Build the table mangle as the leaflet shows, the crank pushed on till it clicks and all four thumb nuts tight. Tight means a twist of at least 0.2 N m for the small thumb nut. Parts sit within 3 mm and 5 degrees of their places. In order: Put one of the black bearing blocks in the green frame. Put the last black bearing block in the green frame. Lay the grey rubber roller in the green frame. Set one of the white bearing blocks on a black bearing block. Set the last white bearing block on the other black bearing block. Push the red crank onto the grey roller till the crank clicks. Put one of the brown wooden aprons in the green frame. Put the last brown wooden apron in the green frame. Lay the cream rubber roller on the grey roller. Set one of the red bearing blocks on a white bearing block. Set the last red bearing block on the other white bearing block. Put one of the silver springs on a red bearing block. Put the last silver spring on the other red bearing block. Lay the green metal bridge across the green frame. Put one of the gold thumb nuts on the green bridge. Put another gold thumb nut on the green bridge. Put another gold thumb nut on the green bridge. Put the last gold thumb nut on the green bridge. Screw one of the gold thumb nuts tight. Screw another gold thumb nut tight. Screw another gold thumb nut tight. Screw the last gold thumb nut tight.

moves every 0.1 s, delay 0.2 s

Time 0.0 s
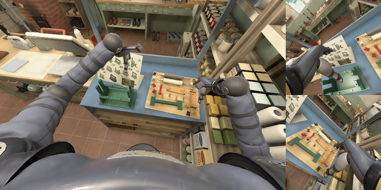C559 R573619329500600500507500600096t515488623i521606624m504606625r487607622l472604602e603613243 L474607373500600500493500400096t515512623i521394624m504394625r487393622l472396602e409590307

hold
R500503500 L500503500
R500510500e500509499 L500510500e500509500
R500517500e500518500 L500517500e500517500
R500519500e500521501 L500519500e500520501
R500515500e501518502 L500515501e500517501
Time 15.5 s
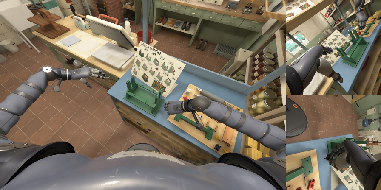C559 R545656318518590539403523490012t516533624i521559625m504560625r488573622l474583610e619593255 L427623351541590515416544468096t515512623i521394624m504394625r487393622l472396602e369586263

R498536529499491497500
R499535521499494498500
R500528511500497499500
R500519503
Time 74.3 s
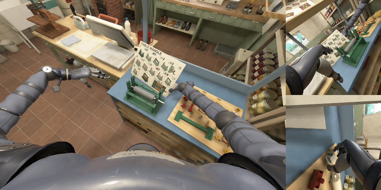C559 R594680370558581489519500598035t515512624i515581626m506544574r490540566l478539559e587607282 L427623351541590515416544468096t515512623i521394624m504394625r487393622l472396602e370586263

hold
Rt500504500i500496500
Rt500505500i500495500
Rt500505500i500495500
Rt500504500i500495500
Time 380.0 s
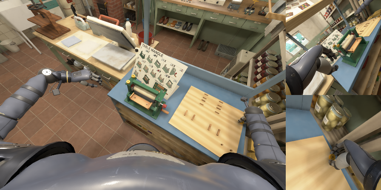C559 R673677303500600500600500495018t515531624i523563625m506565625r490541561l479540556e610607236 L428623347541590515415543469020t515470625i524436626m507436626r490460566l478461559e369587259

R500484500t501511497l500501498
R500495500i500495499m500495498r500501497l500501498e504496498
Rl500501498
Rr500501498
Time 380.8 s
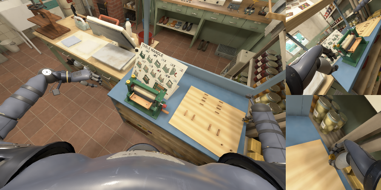C559 R673670304500600500600500496018t515532624i524563625m506565625r490542556l478542551e612605233 L428623347541590515415543469020t515470625i524436626m507436626r490460566l478461559e369586259

R458477517500480500500t501513496m500493498r500501500
R456475519500479500500
R456475519500479501500e507490492
R456476518500479501500e508489495
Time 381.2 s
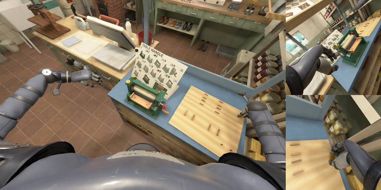C559 R656660311501600500597499523017t515532624i524563625m506565625r490543556l478542551e613603226 L428623347541590515415543469020t515470625i524436626m507436626r490460566l478461559e369586259

R455477518500479501500e507491498
R454478517500479501500e507493501
R453479516500479500500e506493504
R453479515500479500500
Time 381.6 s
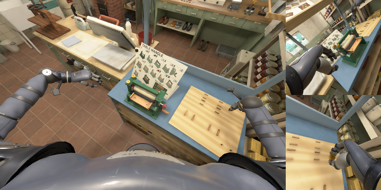C559 R639651318501600500587499549017t515532624i524563625m507565625r490543556l478542551e616600224 L428623347541590515415543469020t515470625i524436626m507436626r490460566l478461559e369587259

R453479515500479501500
R452481514500479501500
R452482513500479501500
R451482512500479501500
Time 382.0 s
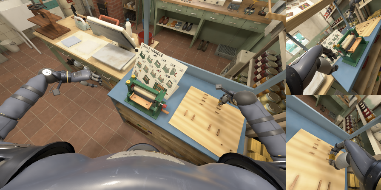C559 R615641326501600500564500577017t515532624i524563625m507565625r490543556l478542551e619598229 L428623347541590515415543469020t515470625i524436626m507436626r490460566l478461559e369587259

R451483512500479500500
R450484511500479500500
R449484509500479501500
R449485508500479501500
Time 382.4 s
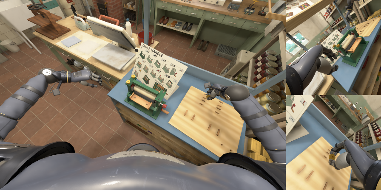C559 R594633331501600500536500593017t515532624i524563625m507565625r490543556l478542551e618599237 L428623347541590515415543469020t515470625i524436626m507436626r490460566l478461559e369587259

R449486508500479501500
R449487507500479501500
R449488505500479500500
R448489504500478500500
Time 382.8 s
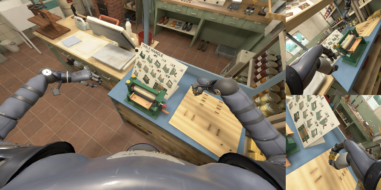C559 R571627335501600500505500600017t515532624i524563625m507565625r490543556l478542551e614602249 L428623347541590515415543469020t515470625i524436626m507436626r490460566l478461559e369587259

R447489503500478501500
R447489503500478501500t502512496m499492496
R449491503500479501500
R456498503500481501500
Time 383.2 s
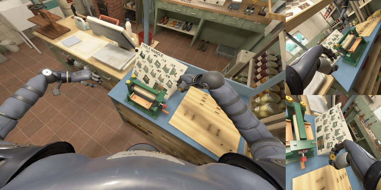C559 R547622337501600500471500596017t515532624i524563625m507565625r490543556l478542551e605605263 L428623347541590515415543469020t515470625i524436626m507436626r490460566l478461559e369587259

R465505502500485501500
R480512500500492500500t501513496m500494498
R494515499
R501510499
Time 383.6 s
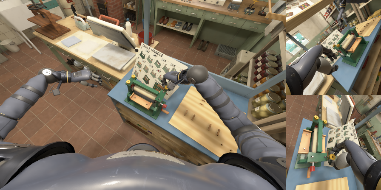C559 R530622338501600500447500585017t516531624i524563625m506564624r490543556l478542551e598607271 L428624346541590515415543469020t515470625i524436626m507436626r490460566l478461559e369587259

R502503500
hold
hold
R500502500
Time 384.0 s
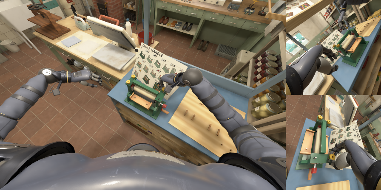C559 R529625339500600500447500585017t516531624i524563625m506564624r490543556l478542551e598608270 L428623347541590515415543469020t515470625i524436626m507436626r490460566l478461559e369587259

R500504499499500500500
R501505499t500513497
R501505500
R501505500
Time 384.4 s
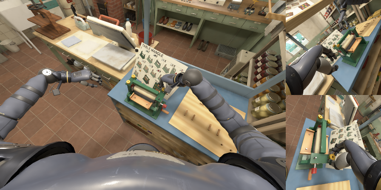C559 R529627338501600499447501585017t516531624i524563625m506564624r490543556l478542551e598608269 L428623347541590515415543469020t515470625i524436626m507436626r490460566l478461559e369587259

R500504500
hold
hold
hold
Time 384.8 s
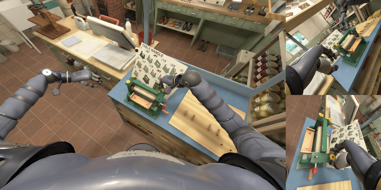C559 R529629338501600499447501585017t516531625i524563625m506564624r490543556l478542551e598609268 L428623347541590515415543469020t515470625i524436626m507436626r490460566l478461559e369587259

R500502500
R500504500
R500504500
R500504500500501500500
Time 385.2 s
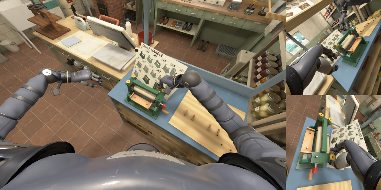C559 R529630338500600499447501585017t516531625i524563625m506564624r490543556l478542551e598609268 L428623347541590515415543469020t515470625i524436626m507436626r490460566l478461559e369587259

R500502500500507500500
R500501500500517500500t499514496
R500501501499532500500
R499501501499544499500
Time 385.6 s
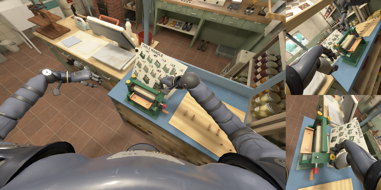C559 R529630338500600499458501591017t515531625i524563625m506564624r490543556l478542551e596611267 L428623347541590515415543469020t515470625i524436626m507436626r490460566l478461559e369587259

R499501500500550499500
R500501500500548500500
R500501500500530500500t502513496
R500501500500511499500
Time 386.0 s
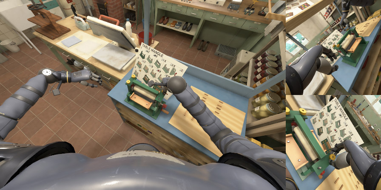C559 R529630338499600499526502596017t514532624i524562625m506565625r490543556l478542551e578619269 L428623347541590515415543469020t515470625i524436626m507436626r490460566l478461559e369587259

hold
hold
R501500500t502510497i499497499m500494498
Rt500503499i500499499m500498499
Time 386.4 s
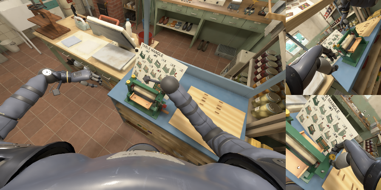C559 R529631338499600499536501593017t514532624i524562625m506565625r490543556l478542551e575620270 L428623347541590515415543469020t515470625i524436626m507436626r490460566l478461559e369587259

R501499500t499499500i500501500m500501500
R501498500t499498500i500502500m500502500
R500493500t500497500i500503500m500503500
R500486500t500496500i500504500m500504500
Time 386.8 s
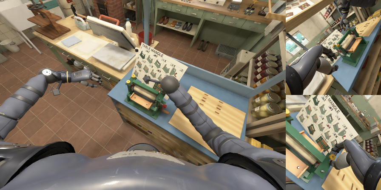C559 R529630338499600499535502593021t514530625i524564625m506566625r490543556l478542551e575620270 L428623347541590515415543469020t515470625i524436626m507436626r490460566l478461559e369587259

R500477500t500492500i500507501m500506501r500498503l501498502e498493515
R498470500t501493500m500504501r500499503l500499503e503486523
R497471501500499500500r500498506l501498505e530462539
R501478500500500500500r500500504l500499503e544448542
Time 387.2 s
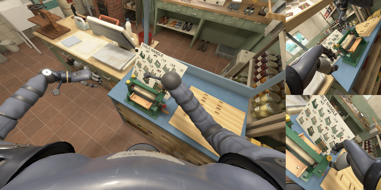C559 R529621339499600499535501593034t514523625i524571625m506572625r490542558l478541553e575616276 L428623347541590515415543469020t515470625i524436626m507436626r490460566l478461559e369587259

R505488500l500500502e530463526
R503496499r500500502l500500502e510486509
Rr500500502
Rr500500502
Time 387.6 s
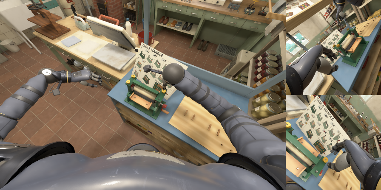C559 R529614338499600499536501593036t515521624i524572626m506572626r490541562l478540556e587601288 L428623346541590515415543469020t515470625i524436626m507436626r490460566l478461559e368586259

Rr500500502l500500502
hold
hold
Rr500499501l501499501
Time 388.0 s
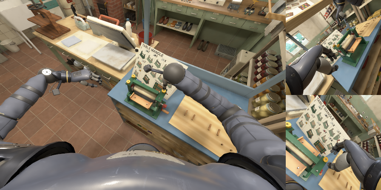C559 R529614338499600499535501593036t515521624i524572626m506572626r490541565l478540559e588601288 L428623347541590515415543469020t515470625i524436626m507436626r490460566l478461559e369586259

R501500500
hold
hold
hold
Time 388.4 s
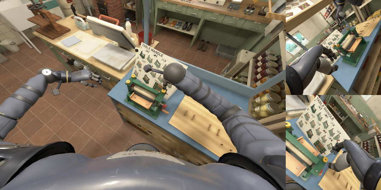C559 R529614339499600499535501594036t515521624i524572626m506572626r490540566l479539560e588601288 L428623347541590515415543469020t515470625i524436626m507436626r490460566l478461559e369586259

hold
R500501500
R500502500499502502500
R501503500499503505500e497509492
R502504500500504507500
R503506499500506508500e496516484
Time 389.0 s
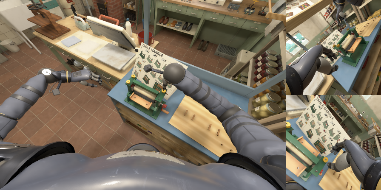C559 R529615339497600498537503593036t515521624i524572626m506572626r490540566l479539560e587603286 L428623347541590515415543469020t515470625i524436626m507436626r490460566l478461559e369586259

R506509499500508509500e493520480
R509512499499510510500e494522476
R514514499499512511500e494522472
R519517498499514511500e493523467
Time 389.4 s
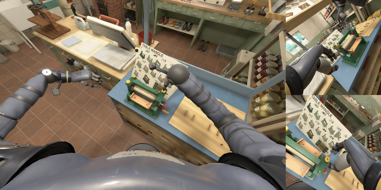C559 R530618338484599499546509589036t515521624i524572626m506572626r490540566l479539560e585611278 L428623347541590515415543469020t515470625i524436626m507436626r490460566l478461559e369587259

R525520495498517511500e492522462
R531524492498519510500e492521458
R538528488498520508500e491520454
R545532482497522506500e491517451
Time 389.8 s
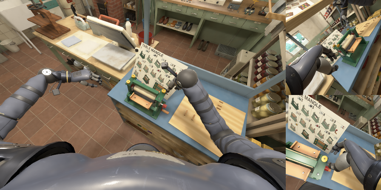C559 R539626337467594502563521575036t515521624i524572626m506572626r490540566l479539560e582621261 L428623347541590515415543469020t515470625i524436626m507436626r490460566l478461559e369587259

R550534476496523504500e491513448
R555536468495524502500e491509447
R560536460495524500500e491505445
R562534452494524497500e491501445
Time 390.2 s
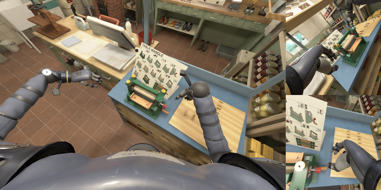C559 R560641328460591510582531549036t515521624i524572626m506572626r490540566l479539560e578627238 L428623347541590515415543469020t515470625i524436626m507436626r490460566l478461559e369587259

R562531445493523495500e491497447
R561527440493522493500e491493449
R559521436493520491500e491490452
R555514434492518490500e492487455
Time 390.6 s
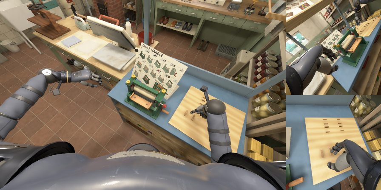C559 R587656306468594514594530514036t515521624i524572626m506572626r490540566l479539560e573626215 L428623347541590515415543469020t515470625i524436626m507436626r490460566l478461559e369587259

R550508435492516490500e493485460
R544503439492514490500
R538499444493512490500
R531496452494510491500
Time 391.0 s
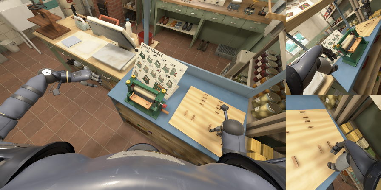C559 R612661276485598510598516486036t515521624i524572626m506572626r490540566l479539560e570619196 L428623347541590515415543469020t515470625i524436626m507436626r490460566l478461559e369587259

R524495461495507493500
R518495471496505494500
R512496481497503496500
R505498491498502498500
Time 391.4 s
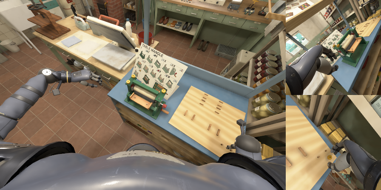C559 R625660256497600502596503472036t515521624i524572626m506572626r490540566l479539560e568614187 L428623347541590515415543469020t515470625i524436626m507436626r490460566l478461559e369587259

hold
hold
hold
R500500500
